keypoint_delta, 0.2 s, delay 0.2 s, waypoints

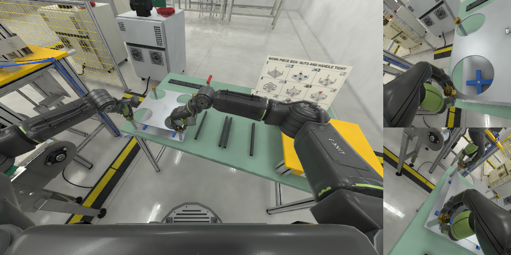R -55 486 378, 0 100 -1, -95 0 30, 17, tips 14 32 124, 24 64 126, 6 63 125, -9 40 64, -21 39 57. L -320 486 452, -1 100 0, 23 1 -97, 20, tips 16 -29 124, 23 -64 125, 6 -64 125, -10 -40 66, -21 -39 59. Base. Head 0 52. Camera 592, 0 79 62, 100 0 0

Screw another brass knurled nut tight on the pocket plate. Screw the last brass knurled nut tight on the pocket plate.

R500499501477501492522501507t504515495i498491497m500493497r500500495l501500497 L499500499485499521521499483t501481494i499510497m499511496r500500495l501499495 B499500500 E500498
